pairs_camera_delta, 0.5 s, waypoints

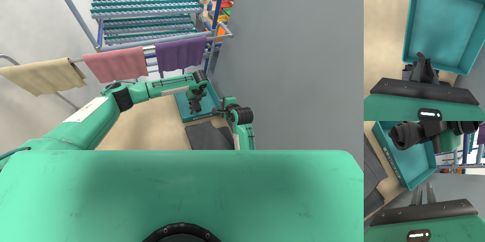R 223 -103 695, -12 -40 91, -9 -91 -41, 13. L 79 -125 779, -4 35 94, 95 -28 14, 17. Base. Head 0 62. Camera 831, 0 -47 -88

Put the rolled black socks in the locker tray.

R: position x=+0 y=+0 z=+0 | L: position x=+38 y=-15 z=+110 rotation rx=-6.4 ry=+2.9 rz=+2.6 grip=-3 | base forward=+0 left=+0 turn_left=+0.0 | head pan=-0.1 tilt=+0.0
